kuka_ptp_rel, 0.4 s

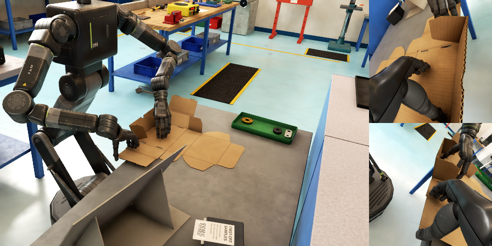R joints 11 50 -30 98 91 -67 -75, 329 -224 16, 0 12 -99, 2 99 12, 82, tips 15 -3 124, 21 94 125, 5 94 125, -12 95 122, -27 95 107. L joints 52 34 -91 106 33 -42 30, 367 11 14, 3 -3 -100, -56 83 -4, 96, tips 15 14 122, 21 -106 124, 4 -108 125, -13 -107 121, -28 -103 103. Torso joints 377. Base. Camera 983 -1222 776, -33 83 -46, 91 40 8

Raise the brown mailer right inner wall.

R: PTP_REL {A1 3.74, A2 0.20, A3 -2.06, A4 6.41, A5 -5.33, A6 -2.68, A7 10.43}
R: GRIP(70.8)
R: SET_thumb({thumb_x -0.2, thumb_y 1.1, thumb_z 0.4})
L: GRIP(91.0)
L: SET_thumb({thumb_x 0.0, thumb_y -1.1, thumb_z 0.5})
L: SET_middle({middle_x -0.4, middle_y 1.0, middle_z -0.4})
